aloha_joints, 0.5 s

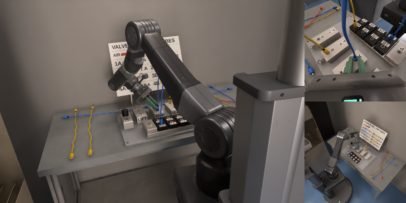R joints -29 61 62 -22 97 154, 573 122 67, -35 -62 -70, -87 49 0, 13. Torso joints 465. Base. Camera -451 244 523, 92 -9 -38, -13 -99 -7
[-0.508, 1.073, 1.079, -0.384, 1.688, 2.684, 0.12, 0.465, 0.000, 0.000, 0.000]

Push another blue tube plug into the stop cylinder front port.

[-0.507, 1.069, 1.088, -0.386, 1.676, 2.689, 0.27, 0.465, 0.000, 0.000, 0.000]
